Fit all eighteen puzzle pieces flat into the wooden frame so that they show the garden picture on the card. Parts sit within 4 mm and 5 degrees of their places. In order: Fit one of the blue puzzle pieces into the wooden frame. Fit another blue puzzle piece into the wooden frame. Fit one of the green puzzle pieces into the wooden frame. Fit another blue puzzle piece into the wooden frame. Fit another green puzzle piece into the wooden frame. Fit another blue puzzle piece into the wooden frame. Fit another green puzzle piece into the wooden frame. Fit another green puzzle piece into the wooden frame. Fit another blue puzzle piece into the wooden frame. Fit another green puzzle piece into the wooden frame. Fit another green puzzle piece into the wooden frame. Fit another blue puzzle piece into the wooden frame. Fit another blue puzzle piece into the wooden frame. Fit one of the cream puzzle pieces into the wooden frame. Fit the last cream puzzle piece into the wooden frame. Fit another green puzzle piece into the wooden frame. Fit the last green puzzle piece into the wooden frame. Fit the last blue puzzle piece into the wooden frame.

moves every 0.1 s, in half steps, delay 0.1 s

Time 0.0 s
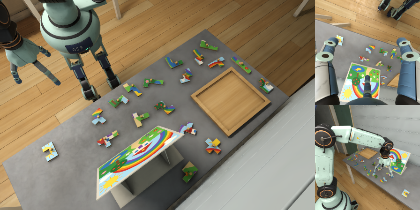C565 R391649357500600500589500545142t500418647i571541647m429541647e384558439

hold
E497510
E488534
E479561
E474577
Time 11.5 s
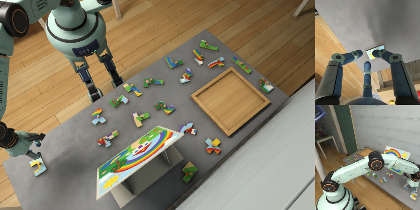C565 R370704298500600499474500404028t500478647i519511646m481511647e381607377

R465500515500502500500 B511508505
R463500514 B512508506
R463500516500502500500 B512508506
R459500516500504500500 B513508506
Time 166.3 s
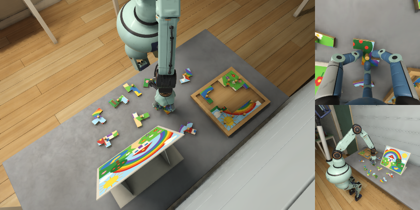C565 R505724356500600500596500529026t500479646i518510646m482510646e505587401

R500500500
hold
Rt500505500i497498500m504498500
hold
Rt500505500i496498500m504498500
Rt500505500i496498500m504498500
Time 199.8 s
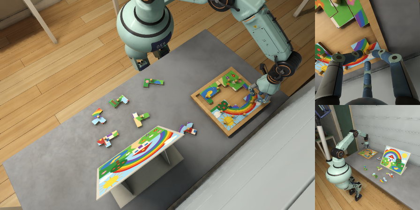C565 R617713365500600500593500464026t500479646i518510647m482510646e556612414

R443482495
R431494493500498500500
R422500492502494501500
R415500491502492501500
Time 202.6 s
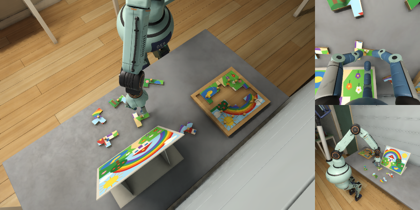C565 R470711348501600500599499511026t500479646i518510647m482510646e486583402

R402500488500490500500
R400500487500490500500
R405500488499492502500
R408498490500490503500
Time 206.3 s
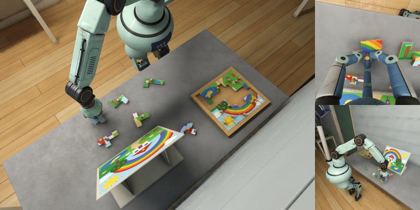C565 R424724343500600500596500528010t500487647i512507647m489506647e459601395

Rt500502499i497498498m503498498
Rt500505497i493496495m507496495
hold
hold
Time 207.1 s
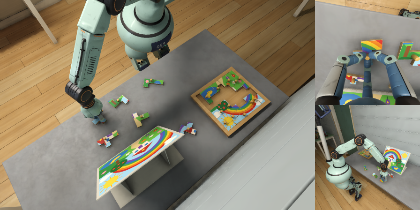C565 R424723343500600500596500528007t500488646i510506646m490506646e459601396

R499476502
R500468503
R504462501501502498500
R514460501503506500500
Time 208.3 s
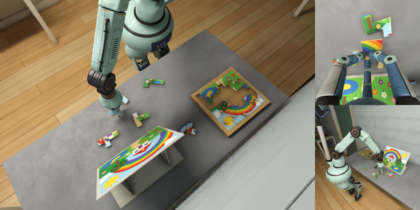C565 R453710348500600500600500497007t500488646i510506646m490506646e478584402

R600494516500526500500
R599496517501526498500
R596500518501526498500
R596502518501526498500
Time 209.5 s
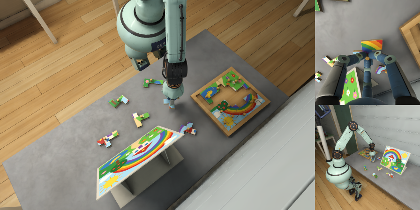C565 R519710359500600500580500440007t500488646i510506646m490506646e511578411

R602498517500526500500
R597502516500526500500
R596504515500526497500
R596504518500528497500
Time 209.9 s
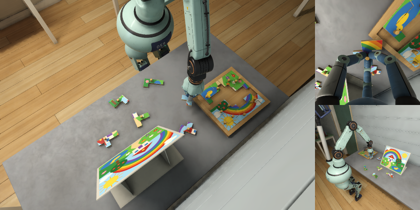C565 R541710363499600500567500425007t500488646i510506646m490506646e520579413

R597500519501528498500
R596498515500526500500
R598498515500526500500
R600498516500526497500
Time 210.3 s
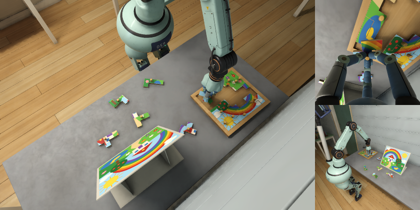C565 R562710367499600500550501413007t500488646i510506646m490505646e530583415

R597496519500526497500
R596496521501526498500
R595498519500526500500
R594500517498526499500
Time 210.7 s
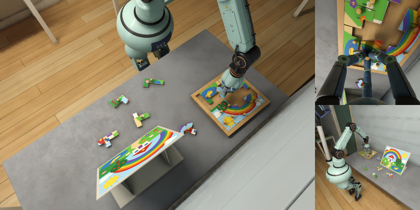C565 R584709371499600500531500405007t500488646i510506646m490505646e540588417

R590500516500526497500
R582500512501526498500
R574502510500526500500
R562506512498522499500t500505497i494497497m505496497
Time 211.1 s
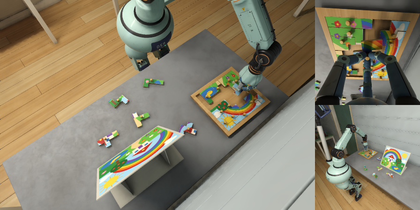C565 R602709374499600500512500401007t500488646i510506646m490505646e549595419

R552514511498518499500
R535524505501512498500
R520532501501506498500
R507532501
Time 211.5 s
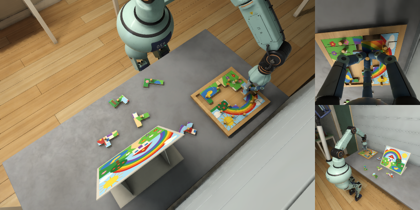C565 R610714375499600501502501400007t500488646i510506646m490505646e554602418

R502526501
R500518500498500499500
R500510500
hold
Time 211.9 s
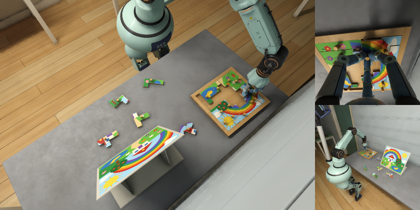C565 R611719375500600500502500400007t500488646i510506646m490505646e555604418

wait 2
R501502498
R501504498499496502500
hold
R500502500499498502500
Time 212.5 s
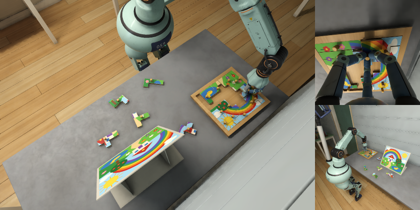C565 R611719375499600499504499400007t500488646i510506646m490505646e555605418

R500502500
R500504500
Rm506497497
R499504502
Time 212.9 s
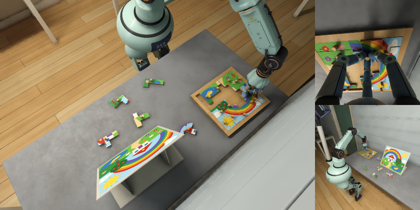C565 R611720375499600499504499400007t500488646i510506646m490505646e556605418

R499506502
R500508500
R501506498
R500504500
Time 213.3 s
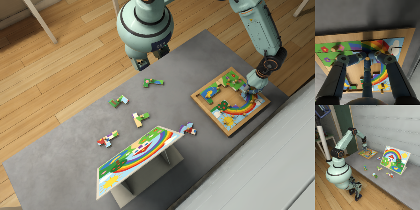C565 R611721375499600499504499400007t500488646i510506646m490505646e556606418

hold
hold
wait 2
R503500500
R504502501
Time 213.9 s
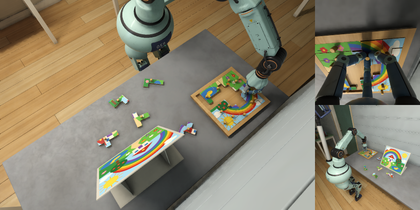C565 R611721375499600499504499400007t500488646i510506646m490505646e556606418

hold
R500502500
R500502500
hold
hold
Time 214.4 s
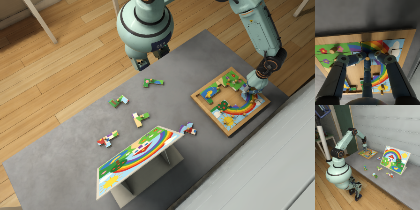C565 R611722375499600499504499400007t500488646i510506646m490505646e556607418

Rt500503499i496497498m505498498
Rt500501499i499499499m502499499
Rt500499500i501501500m499500500
Rt500497500i503502500m497502500
Rt500495500i504503500m496503500
Rt500493500i507504500m493504500
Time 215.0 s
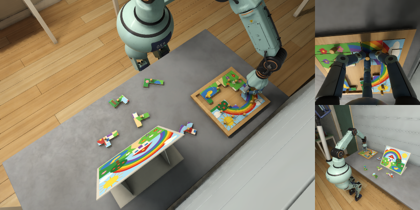C565 R611722375499600499504499400014t500485646i513508646m487507647e556607418

Ri505503500m495503500
hold
Rt500499501
hold
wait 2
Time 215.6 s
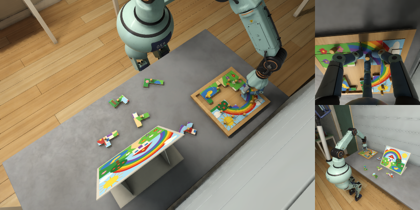C565 R611722375499600499504499400025t500479647i518511646m482510647e556607418

R500496500
R500492500
R500486500
R500478500
R498468499
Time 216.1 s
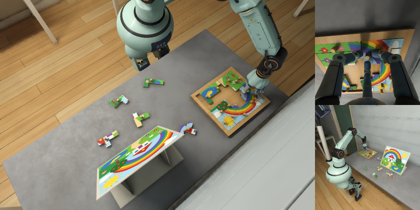C565 R611720375499600499504499400025t500479647i518511646m482510647e556605418

R494464498
R478464495
R462470493
R446480490
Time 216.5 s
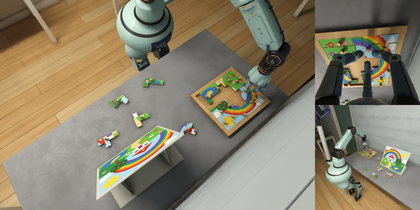C565 R608712375499600499504499400025t500479647i518511646m482510647e552598419

R433492488
R424500483500502500500
R418504481
R411504480502502501500
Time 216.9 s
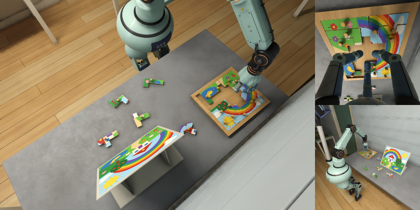C565 R593711372499600499503499400025t500479647i518511646m482510647e544591417

R407502479502502501500
R403502481500502500500
R406500483500502500500
R407500485
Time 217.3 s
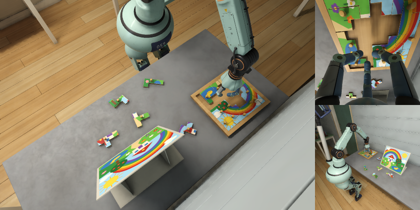C565 R572711367500600499502499400025t500479647i518511646m482510647e534585415

R404498482500502500500
R403498481
R403500481500502503500
R403500481500504503500
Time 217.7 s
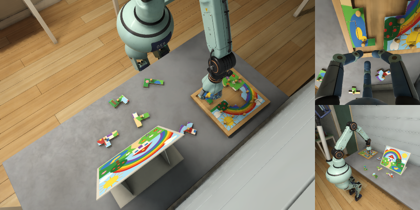C565 R551711363500600499501499400025t500479647i518511646m482510647e524581413

R401502480
R403500481500502500500
R405498481
R404498479499502502500
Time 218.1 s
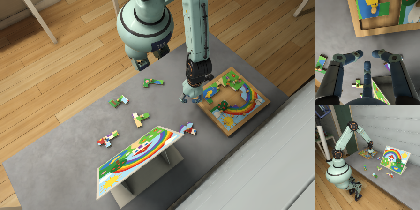C565 R530711359500600499499499400025t500479647i518511646m482510647e514579410

R404500479500502503500
R404500479502502501500
R404500479500502500500
R405500481499502502500
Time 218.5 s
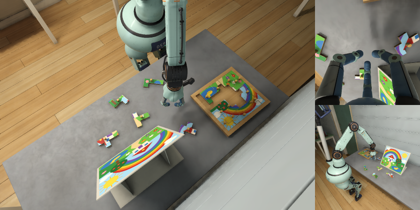C565 R508711354500600500497500400025t500479647i518511646m482510647e504579407

R407500479499504502500
R407500469
R412500460502502501500
R414498454
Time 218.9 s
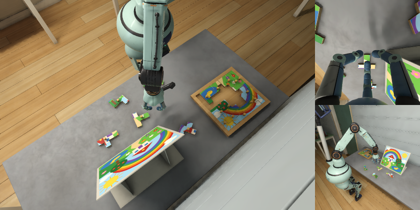C565 R488711348500600499495500400025t500479647i518511646m482510647e494582403

R416498451499502502500
R416498448499502502500
R419500448500502500500
R419502448500502500500
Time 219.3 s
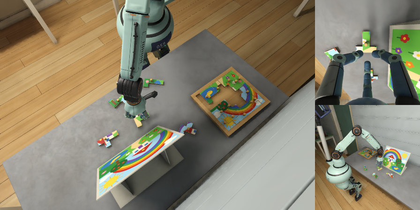C565 R470710338500600500494500400025t500479647i518511646m482510647e485589398

R416502448
R422502450499502502500
R428500453499504502500
R431500458
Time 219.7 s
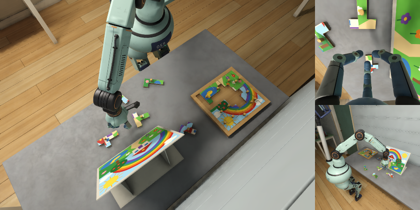C565 R452711326500600500492500400025t500479647i518511646m482510647e475599392

R438500463
R447502468499502502500
R454508471
R462516477
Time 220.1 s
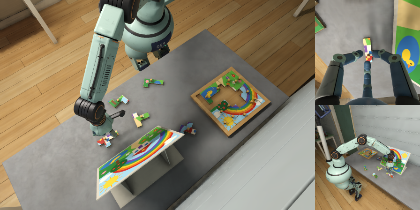C565 R439711318500600500491500400025t500479647i518511646m482510647e468608389

R474522484
R488526493
R497524498
R500518500
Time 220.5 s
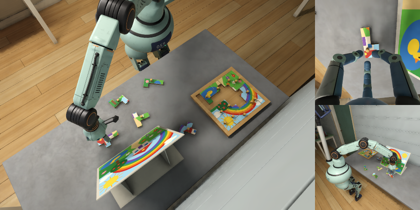C565 R434716316500600500491500400025t500479647i518511646m482510647e465615387

R500510500
hold
hold
hold
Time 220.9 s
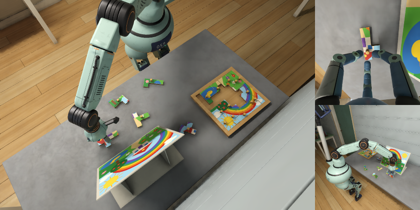C565 R434718316500600500491500400025t500479647i518511646m482510647e465615387

R500510500
R500520500
R498524499500500497500
R498524499
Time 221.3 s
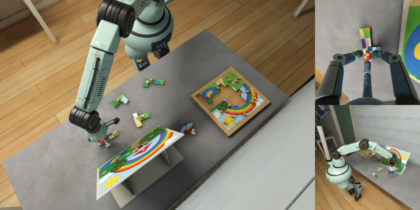C565 R434721315500600500490500400025t500479647i518511646m482510647e464618386

R500520500500500500500
R502516501
hold
R500502500
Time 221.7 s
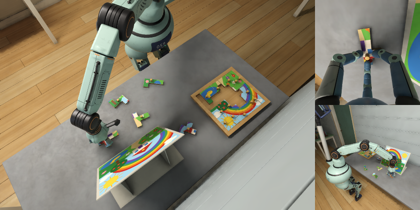C565 R434724316501600500490500400025t500479647i518511646m482510647e464620385

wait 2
Rt500506500i496497500m505498500
hold
Rt500506500m505497500
Rt500506500i496498500m505497500
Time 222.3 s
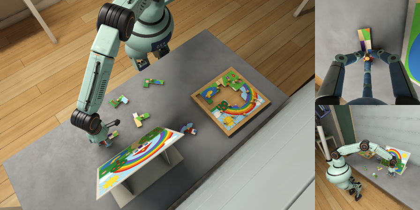C565 R434724315500600500490500400016t500485647i515508646m486509647e464620385

Rt500506500i496498500m505497500
Rt500506500i496498500m505497500
Rt500502499i499499499m502499499
Rt500504497i495497497m506497496
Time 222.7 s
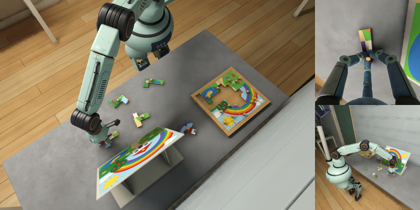C565 R434724315500600500490500400009t500490648i512507647m489506648e464620385

Rt500506496i492495496m508495495
hold
Ri493496496m507496496
hold
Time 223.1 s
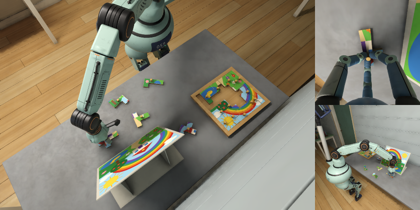C565 R434724315500600500490500400007t500490647i512507647m490506647e464620385

hold
R500496500
R500492500
R500484500
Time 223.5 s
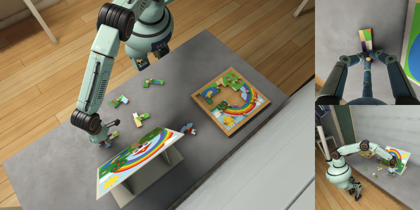C565 R434724315500600500490500400007t500490647i512507646m490506646e464619386

R500476500
R502466501
R503458502500498500500
R514456508500492500500
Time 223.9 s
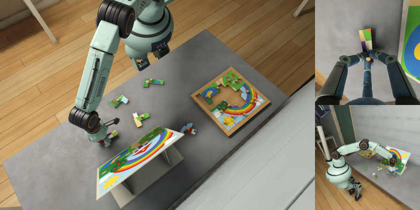C565 R435718316500600500491500400007t500490647i512507646m490506646e465614387

R529460518500488500500
R546470529500482500500
R560482540500476500500
R571494546503476500500
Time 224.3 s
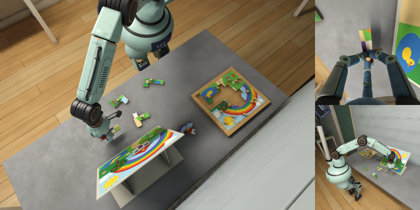C565 R442710321500600499502499400007t500490647i512507646m490506646e471602391

R578500552503476500500
R583500556501474498500
R587496557500474500500
R586498556500474500500
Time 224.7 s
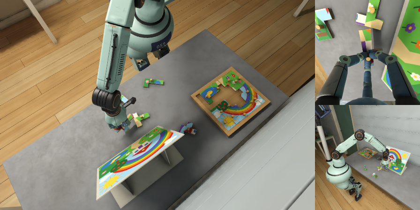C565 R459710332500600500521499402007t500490646i512507646m490506646e482590397

R585502557501474498500
R582504555503474500500
R581502552503474500500
R585500550501474498500
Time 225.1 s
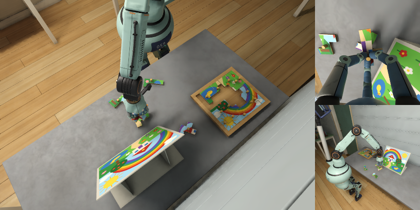C565 R478710345500600500540500408007t500490646i512507646m490506646e492583403

R591498550501474498500
R594496539501474498500
R597496529501474498500
R601498522501474498500
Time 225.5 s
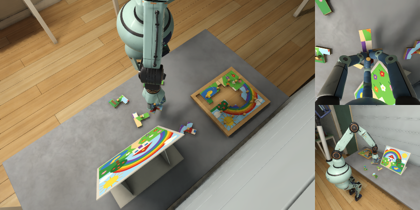C565 R498710354500600500558500418007t500490646i512507646m490506646e502578408

R602498517500474500500
R602498517500474500500
R602498520501474498500
R602498520501474498500
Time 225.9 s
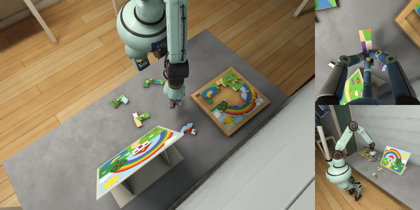C565 R521709358500600500573500432007t500490646i512507646m490506646e512578411

R599498520501474498500
R599500520500474497500m507498497
R599502517500474497500
R599502517501474498500
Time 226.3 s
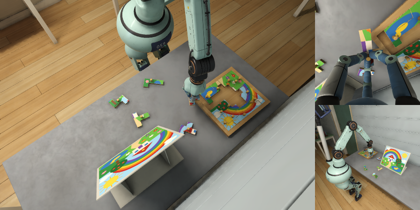C565 R542709363500600500585500447007t500490646i512507646m490506646e522580414

R599502520500474500500
R599500517500474500500
R600500516501474498500
R597500516500474497500
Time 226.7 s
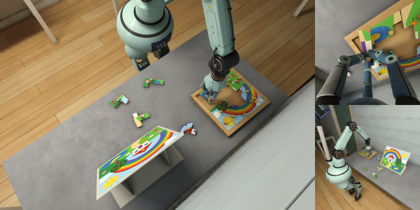C565 R564709367499600501594501465007t500490646i512507646m490506647e532584415

R592500517500474497500
R587500513501474498500
R577502513500476500500
R567506512498478499500
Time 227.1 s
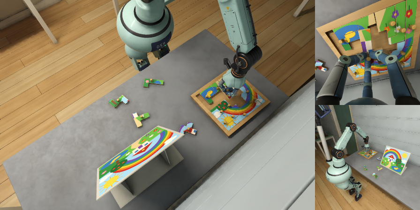C565 R584710370500600501599500484007t500490646i512507646m490506647e541589417

R558510511500480497500
R539524508501486498500
R522534505500492500500
R509534502
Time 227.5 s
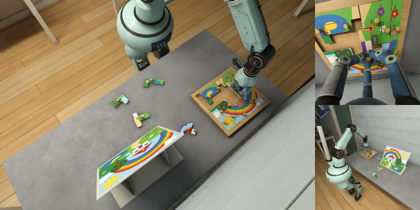C565 R595714373500600501600500497007t500490646i512507646m490506647e547595417

R503526500498498499500
R500518500
R499512502
hold
